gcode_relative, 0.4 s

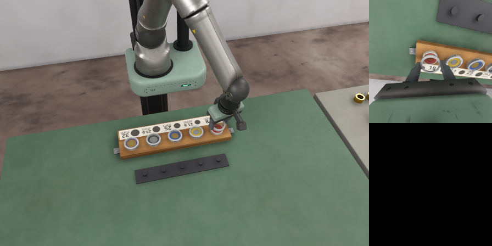R 405 176 69, -25 -7 -97, 28 -96 0, 51. Base. Camera 1066 -98 919, -62 14 -77, 22 98 0

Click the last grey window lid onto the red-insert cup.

G91 G1 X-0.8 Y1.5 Z-8.3 A0.0 B0.0 C0.0 S40.9
